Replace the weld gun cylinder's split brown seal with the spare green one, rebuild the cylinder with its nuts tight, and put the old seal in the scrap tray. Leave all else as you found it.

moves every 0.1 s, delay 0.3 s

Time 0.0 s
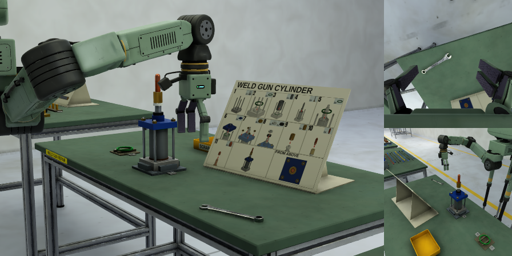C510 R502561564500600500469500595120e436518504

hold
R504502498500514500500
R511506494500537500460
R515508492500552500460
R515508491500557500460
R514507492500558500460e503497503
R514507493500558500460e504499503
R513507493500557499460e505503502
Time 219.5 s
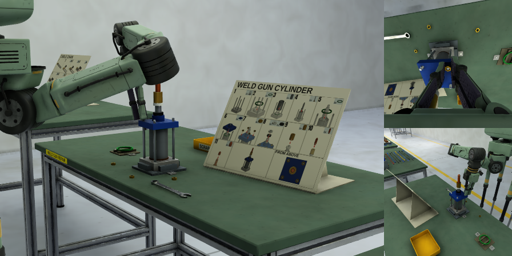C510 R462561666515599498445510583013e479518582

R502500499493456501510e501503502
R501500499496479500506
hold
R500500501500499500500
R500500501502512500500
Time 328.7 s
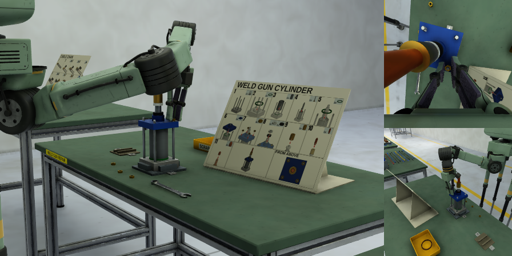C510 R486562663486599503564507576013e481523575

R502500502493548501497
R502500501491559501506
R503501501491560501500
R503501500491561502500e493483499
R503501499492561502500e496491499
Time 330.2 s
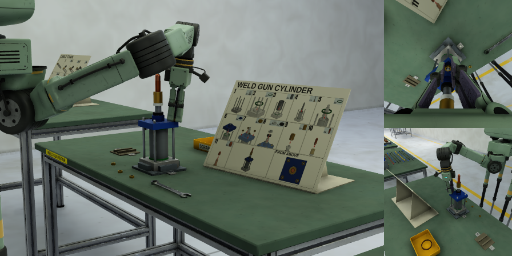C510 R488562662486599503473499404013e477513573

hold
hold
R500500500500500500510
R500500500500500500506
hold
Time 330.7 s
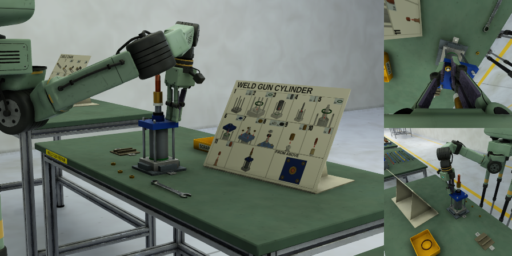C510 R488562661486599503436493424013e477514572

hold
R500500500500496500500
R501500501503475499500
R501501503507453499500
R501501504509441499500
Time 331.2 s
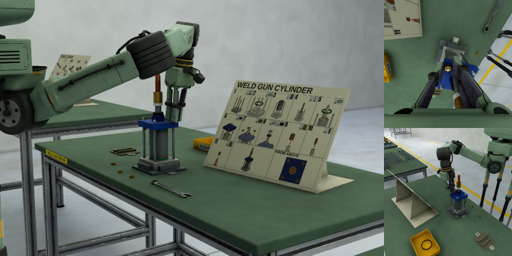C510 R488562661486599503436493424019e477514572

R500500503509440498500
R499499503509439498500e504511505
R499500503508439498500e503507506
R498500502508440498500e501501503
R497500503509438498500e501502502
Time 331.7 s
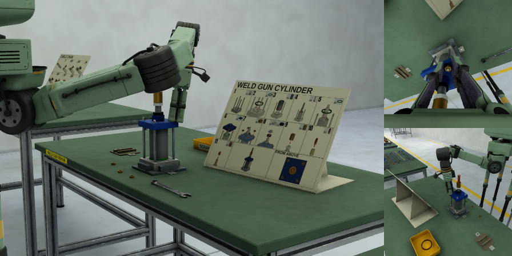C510 R488562662485599503520506402019e480522574

R497500502509439498500e499497500
R497500501509440499500e500500500
R497500500509439499500e499497499
R497501500509439499500e501504499
R497501499509438498500e500501498
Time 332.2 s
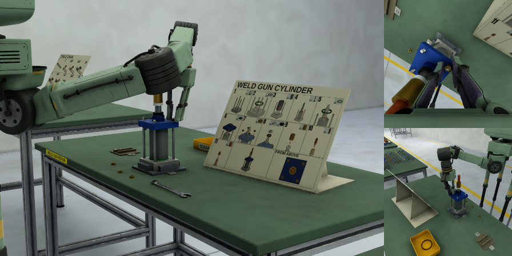C510 R487562663486599503596514476019e481523575

R497501499508443499491e501504499
R498500500505464499500
R499501501502486500500
hold
R500500500500504500500
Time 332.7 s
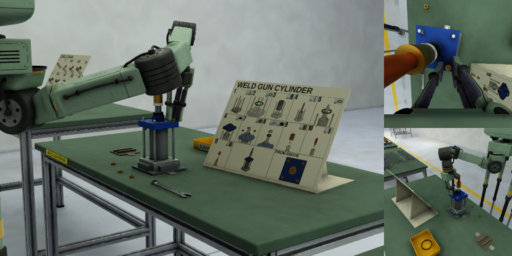C510 R486562663486599503568508573016e481524575

R501501501497525501497
R502501501493547502497
R502501501491558502506
R503501501491560502500
R503501500491560502500
